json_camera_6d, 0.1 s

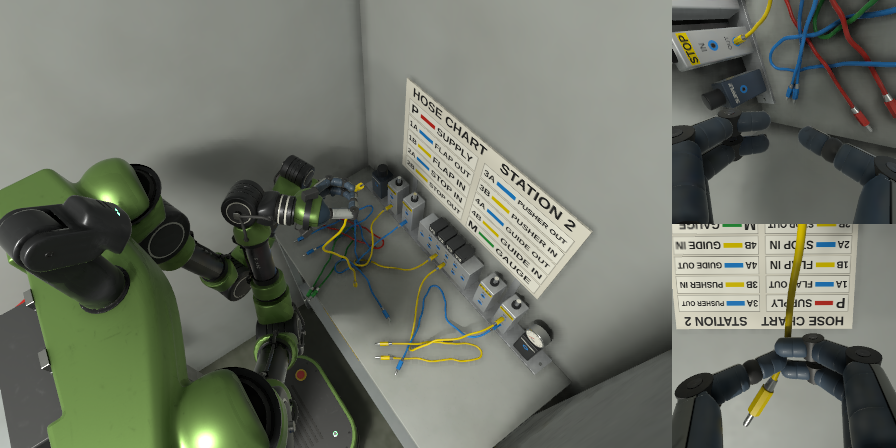R 42 -68 904, 83 -32 46, -55 -63 55, 0, tips 0 -6 128, 12 1 129, -12 4 130. L -22 -97 1391, 61 7 79, -73 44 52, 23, tips 0 21 130, 12 -20 130, -12 -20 131. Base. Camera 1277, -10 -52 -85
{"right": {"position": [0.042, -0.068, 0.904], "rotation": [-0.115, 0.710, 0.694, -0.551, -0.627, 0.551], "gripper": 0.000, "thumb": [0.000, -0.006, 0.128], "index": [0.012, 0.001, 0.129], "middle": [-0.012, 0.004, 0.130]}, "left": {"position": [-0.022, -0.097, 1.391], "rotation": [0.313, 0.893, -0.323, -0.729, 0.444, 0.521], "gripper": 0.023, "thumb": [0.000, 0.021, 0.130], "index": [0.012, -0.020, 0.130], "middle": [-0.012, -0.020, 0.131]}, "base": [0.000, 0.000, 0.000]}

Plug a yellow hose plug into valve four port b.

{"right": {"position": [0.042, -0.068, 0.904], "rotation": [-0.115, 0.710, 0.694, -0.551, -0.627, 0.551], "gripper": 0.000, "thumb": [0.000, -0.001, 0.124], "index": [0.012, -0.002, 0.127], "middle": [-0.012, -0.002, 0.127]}, "left": {"position": [-0.022, -0.097, 1.391], "rotation": [0.313, 0.893, -0.322, -0.729, 0.443, 0.521], "gripper": 0.023, "thumb": [0.000, 0.020, 0.129], "index": [0.012, -0.019, 0.130], "middle": [-0.012, -0.019, 0.131]}, "base": [0.000, 0.000, 0.000]}
